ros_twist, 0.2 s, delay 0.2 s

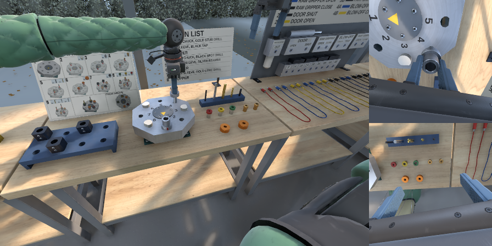R 602 -584 339, 0 0 -100, 0 -100 0, 110. L 690 -246 143, 1 -1 -100, 94 -34 1, 29. Base. Camera 138 -42 459, 69 -31 -66, -41 -91 0

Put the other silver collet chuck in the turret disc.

right_twist: {linear: {x: 0.000, y: 0.000, z: 0.000}, angular: {x: 0.00, y: 0.00, z: 0.00}}
right_gripper: {position: 0.110}
left_twist: {linear: {x: 0.005, y: 0.001, z: 0.005}, angular: {x: 0.01, y: -0.01, z: -0.03}}
left_gripper: {position: 0.000}
cmd_vel: {linear: {x: 0.000, y: 0.000}, angular: {z: 0.00}}
